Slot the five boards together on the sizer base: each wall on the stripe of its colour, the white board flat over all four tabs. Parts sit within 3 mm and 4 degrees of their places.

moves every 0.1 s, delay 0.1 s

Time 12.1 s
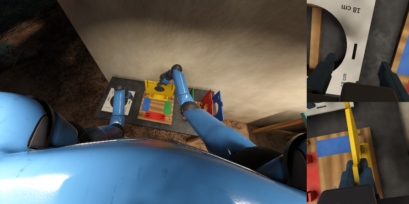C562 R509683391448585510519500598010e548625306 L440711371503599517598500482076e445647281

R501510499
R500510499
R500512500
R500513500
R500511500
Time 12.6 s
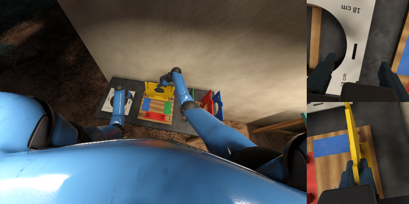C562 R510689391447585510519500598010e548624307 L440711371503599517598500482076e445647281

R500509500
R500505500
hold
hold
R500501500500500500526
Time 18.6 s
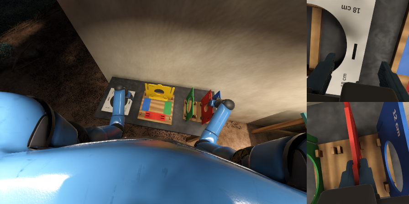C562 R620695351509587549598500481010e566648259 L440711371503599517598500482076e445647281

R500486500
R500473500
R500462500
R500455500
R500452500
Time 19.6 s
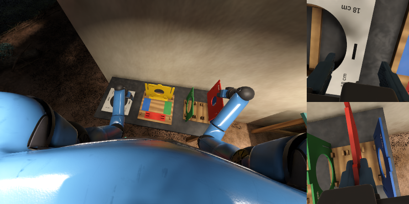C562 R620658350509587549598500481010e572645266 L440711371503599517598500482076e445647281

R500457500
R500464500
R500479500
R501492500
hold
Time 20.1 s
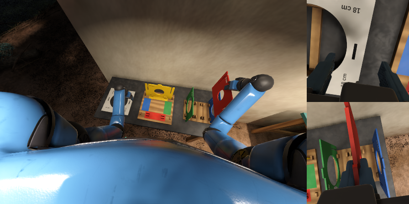C562 R620639350509587549598500481010e579641275 L440711371503599517598500482076e445647281

R500499500
R496499500501499500500
R481497501502496499500
R464495503502493499500
R452494504502490500500
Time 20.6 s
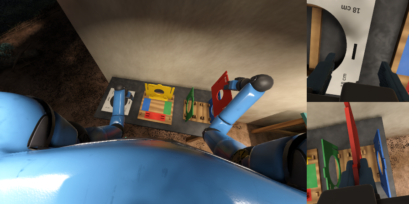C562 R617638351508586550599500484010e577642274 L440711371503599517598500482076e445647281

R447494503503488500500
R445495503503487500500
R445496502503487500500
R445499500502486501500
R444502498501485501500
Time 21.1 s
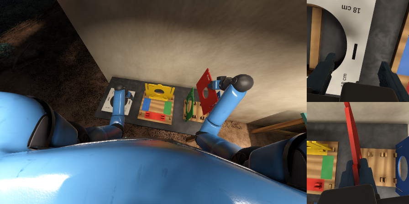C562 R589635353497583555600499506010e567645271 L440711371503599517598500482076e445647281

R445505496500484500500
R446509494499483500500
R447514493498482500500
R449518491499481500500
R452521490499481500500
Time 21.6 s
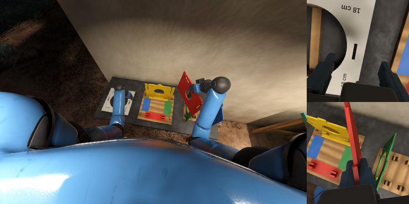C562 R561639351483584552595500532010e559647266 L440711371503599517598500482076e445647281

R454523490498482499500
R456524490499482499500
R457525490499481499500
R458525490499481500500
R459526490499482500500
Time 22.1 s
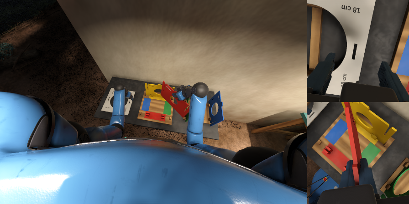C562 R533653345466585540575499566010e554649257 L440711371503599517598500482076e445647281

R461526490499482499500
R463526490499481499500
R465527491500481500500
R467527492500482500500
R472526492499482499500
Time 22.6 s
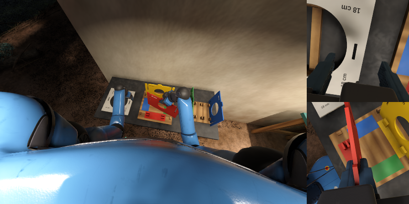C562 R511668340456586524547499588010e552650254 L440711371503599517598500482076e445647281

R477525493500483499500
R484522495500486500500
R489516496500489500500
R495508498500494500500
R499502499500498500500
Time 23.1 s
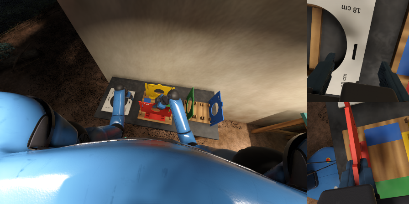C562 R500681337451587510520500598010e550649256 L440711371503599517598500482076e445647281

hold
hold
R501503499
R501507498
R500509499
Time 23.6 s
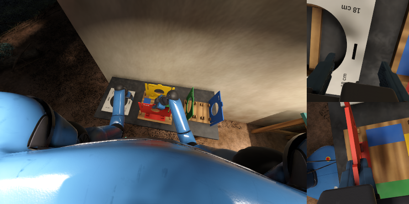C562 R500683336451587509518500598010e550649256 L440711371503599517598500482076e445647281

R500509500
R500510500
R500511499
R500512500500500500500
R501513500
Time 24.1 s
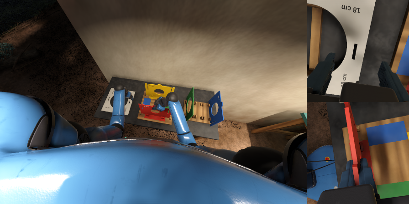C562 R499689336451587509518500598010e550649255 L440711371503599517598500482076e445647281

R501511500
R500509499
R500504499
R500501499
hold
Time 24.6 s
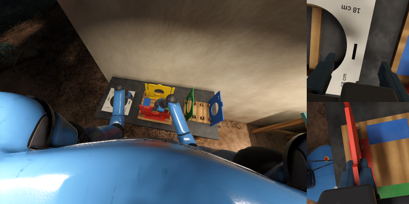C562 R500693336451587509518500598010e551650254 L440711371503599517598500482076e445647281

hold
R500500500500500500526
hold
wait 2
R500500500
hold
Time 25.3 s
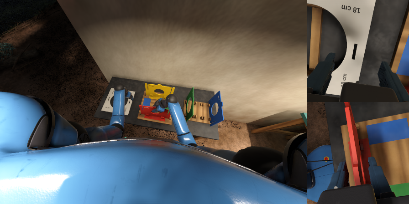C562 R500693336451587509518500598036e551650254 L440711371503599517598500482076e445647281

R502491499
R506474498500499500500
R510464498500501500500
R514464499500507500500
R516474500500512501500
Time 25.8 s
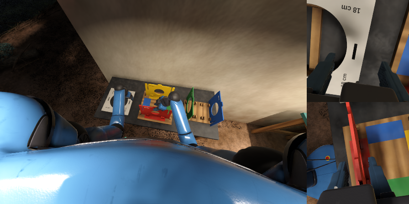C562 R503682336451587511520499598036e551650254 L440711371503599517598500482076e445647281

R518487501500516501500
R521495502500518501500
R525497504500518501500
R528497505500518500500
R530499505500518500500
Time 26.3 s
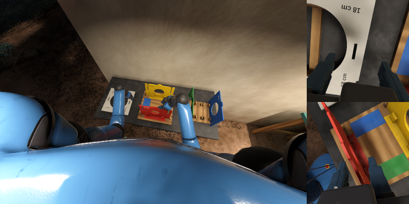C562 R515676337455586525550500587036e553650248 L440711371503599517598500482076e445647281

R531500505501518501500
R532500506501518501500
R532500505500518500500
R533500506501518500500
R533501505501518500500
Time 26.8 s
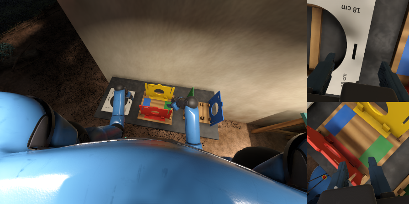C562 R532676340466585540576500565036e554650241 L440711371503599517598500482076e445647281

R533501505501519500500
R533501506501519500500
R534501505501518500500
R535501505500518500500
R535500505500518500500
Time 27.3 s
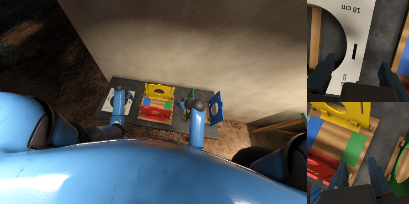C562 R551677343481584551594500534036e553650237 L440711371503599517598500482076e445647281

R534500505501518500500
R534501504501519499500
R535501504501519499500
R535501504501518499500
R532501504501516500500
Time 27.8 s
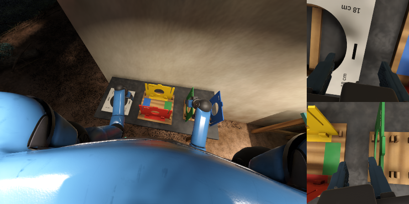C562 R571677346500583555600500500036e553650238 L440711371503599517598500482076e445647281

R527501503501514500500
R519500502500510499500
R508500501500505499500
hold
hold
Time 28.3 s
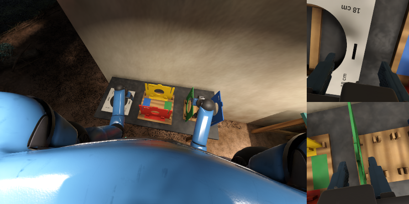C562 R581678347511583555598500481036e553650241 L440711371503599517598500482076e445647281

hold
R501513508
R503526518
R504529521
R503527519
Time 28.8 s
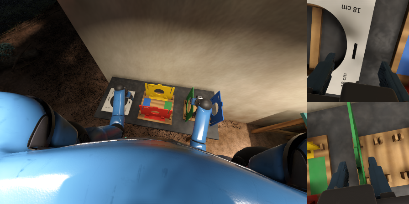C562 R582685352511583555598500481036e554650243 L440711371503599517598500482076e445647281

R502523515
R502517512
R501509506
hold
hold
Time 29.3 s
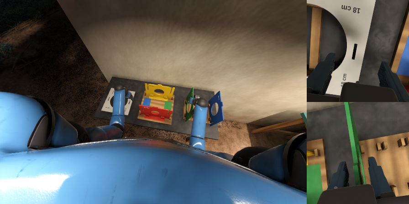C562 R583695358511583555598500481036e555650249 L440711371503599517598500482076e445647281

R500500500500500500464
hold
R500500500
hold
hold
hold
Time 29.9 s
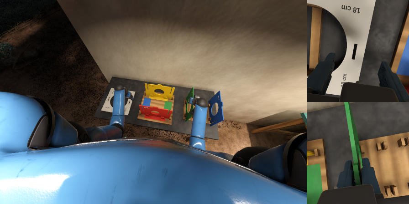C562 R583695358511583555598500481011e555650249 L440711371503599517598500482076e445647281

hold
hold
R500497500
R500484500
R500469500
R500460500
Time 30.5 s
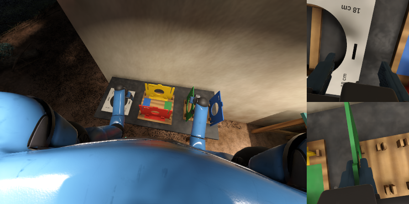C562 R583690358511583555598500481010e555650249 L440711371503599517598500482076e445647281

R500461500
R500475500
hold
hold
hold
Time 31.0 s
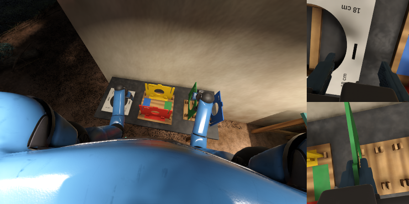C562 R583677358511583555598500481010e556650252 L440711371503599517598500482076e445647281

R489485500
R478470501
R471462502500499500500
R467459502
R465459503
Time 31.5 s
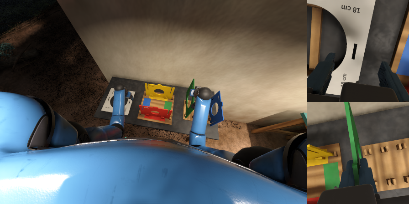C562 R573665359510583555598500482010e556650254 L440711371503599517598500482076e445647281

R464460503
R462461503
R460463503
R458469504
R456476504501500501500
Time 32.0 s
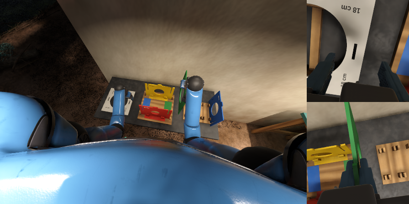C562 R552644360511583555598499482010e552647266 L440711371503599517598500482076e445647281

R460486503
R469495502
R483499500
R495499500
hold
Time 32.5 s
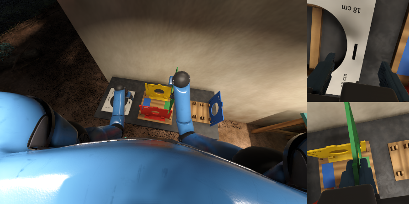C562 R536639361510583555598500482010e546645273 L441711371503599517598500482076e446647281

hold
R500504500
R499509500499500500500
R499512500
R499514500
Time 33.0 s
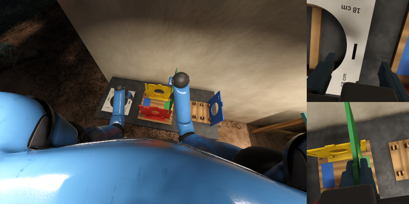C562 R536642362510583555598500482010e546645272 L440711371503599517598500482076e445647281

R500518499
R500521499
R500528499
R500534499
R500534499
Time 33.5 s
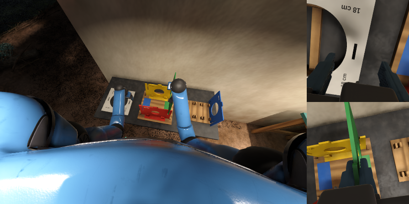C562 R536655362510583554598500482010e548647265 L440711371503599517598500482076e445647281

R500531499
R500528499
R500526499
R500527500
R500531499
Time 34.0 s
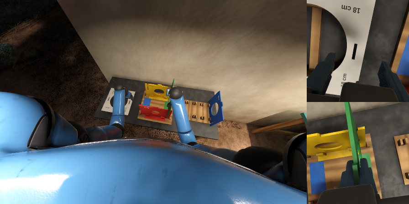C562 R536672362510583555598500482010e550649257 L440711371503599517598500482076e445647281

R500534499
R500534499
R500528499
R500521500
R499516500500500500500
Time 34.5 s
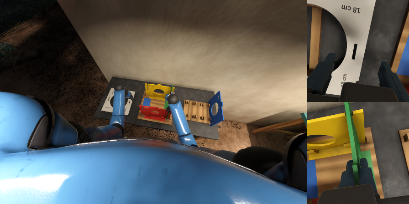C562 R536689362510583555598500482010e551650253 L440711371503599517598500482076e445647281

R500512499
R500506499
hold
hold
R500501500500500500526
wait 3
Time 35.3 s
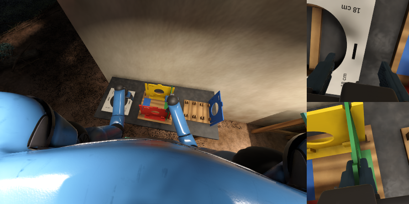C562 R536693362510583555598500482010e551650253 L440711371503599517598500482076e445647281

hold
hold
hold
R500499499
R499490497
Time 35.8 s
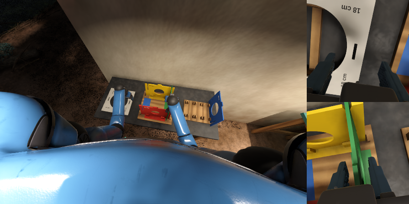C562 R536693362510583555598500482036e551650252 L440711371503599517598500482076e445647281

R496475492
R499462489
R508456487499500500500
R523462488498500500500
R538476489497500500500
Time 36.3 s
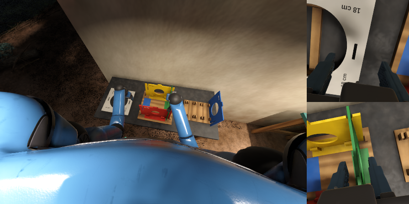C562 R538676356510583554598500482036e552650251 L440711371503599517598500482076e445647281

R549489490
R552496490498501500500
R553499490498501500500
R552500490498500500500
R551501490498500500500
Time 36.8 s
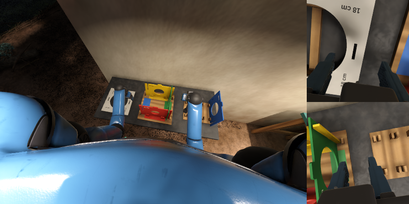C562 R564672351509586551598500482036e554650247 L440711371503599517598500482076e445647281

R552502491498501500500
R552503491498501500500
R552503491498500500500
R552503491498500500500
R552504491
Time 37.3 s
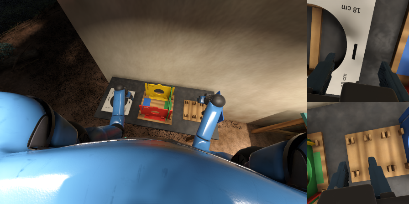C562 R593673345508587548598501482036e556650249 L440711371503599517598500482076e445647281

R552504490498501499500
R552504490497501499500
R552504492
R551505492498500500500
R547505493
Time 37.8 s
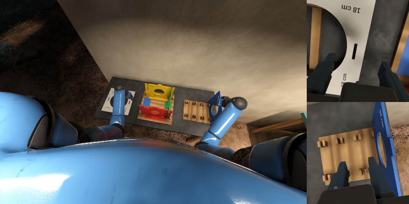C562 R622676340508589545598500482036e565649256 L440711371503599517598500482076e445647281

R541505494498500500500
R528504495
R512501498
hold
hold
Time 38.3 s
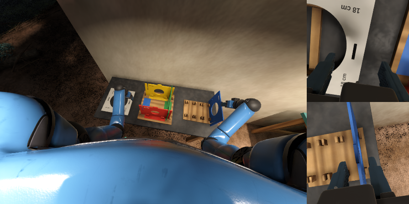C562 R637678338508590543598500482036e575646262 L440711371503599517598500482076e445647281

hold
hold
R502514507
R503527513
R503530515
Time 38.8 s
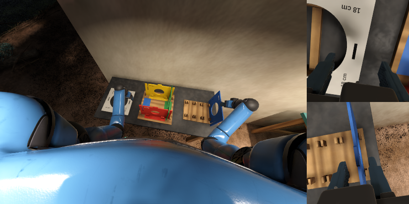C562 R638682340508590543598500482036e575646262 L440711371503599517598500482076e445647281

R503527514
R502523511
R501518509
R500510505
hold
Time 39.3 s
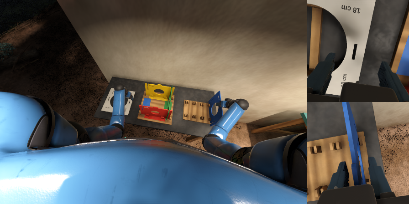C562 R639695347508590543598500482036e577644265 L440711371503599517598500482076e445647281

hold
R500499499501501500464
hold
R500500500500500500500
hold
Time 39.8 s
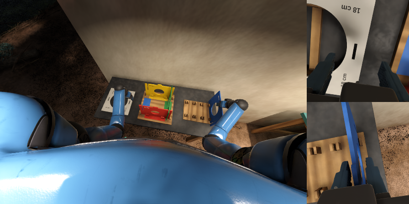C562 R639695347508590543598500481021e577645265 L440711371503599517598500482076e445647281

hold
hold
R500497500
R500484500
R500469500
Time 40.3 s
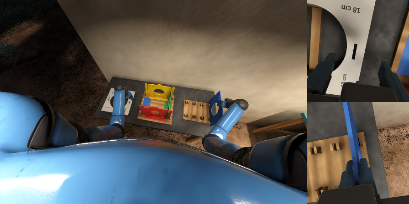C562 R639694347508590543598500481010e577644265 L440711371503599517598500482076e445647281

R500460500
R500460500
R500475500
R500491500
R500499500
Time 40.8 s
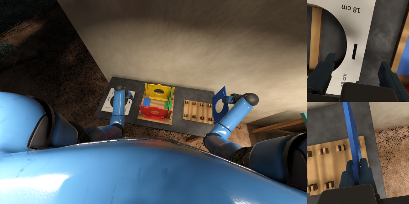C562 R639678347508590543598500481010e579644267 L440711371503599517598500482076e445647281

hold
R497498500
R484492504
R469485508500499500500
R459480510
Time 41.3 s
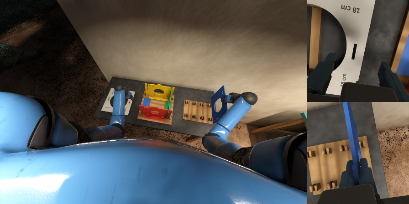C562 R634676348508590543598500481010e577644267 L440711371503599517598500482076e445647281

R455477511500499500500
R453477512501498500500
R453477512501498500500
R453477512
R453477512500499500500
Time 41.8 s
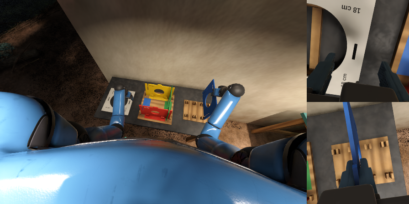C562 R609663354508590544599499484010e569646267 L440711371503599517598500482076e445647281

R453478513500498500500
R453478513
R453478512501498501500
R452478512
R452478512501499500500
